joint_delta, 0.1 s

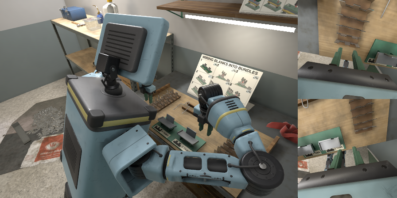R joints 121 54 -82 124 -79 99 -114, 401 -226 183, 0 0 -100, 9 -100 0, 32. L joints 115 55 -87 131 93 -92 82, 376 217 113, -1 0 -100, 11 -99 0, 32. Torso joints 429. Base. Camera -71 -578 800, 39 70 -60, 83 -55 -10

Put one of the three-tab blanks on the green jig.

R468558484477457483407500 L488502493502485509504500 T501
